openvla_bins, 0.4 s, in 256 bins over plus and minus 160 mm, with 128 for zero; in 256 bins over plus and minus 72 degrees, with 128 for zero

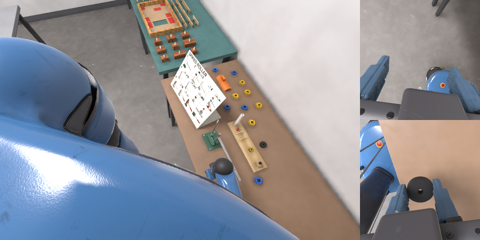R 171 288 823, 0 45 89, 95 -29 14, 40. L -366 16 768, 8 4 100, 98 17 -8, 94. Base. Camera 1747, 0 -45 -89

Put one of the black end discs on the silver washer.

124 70 106 128 128 128 93 128 128 128 128 128 128 255 128 128 128
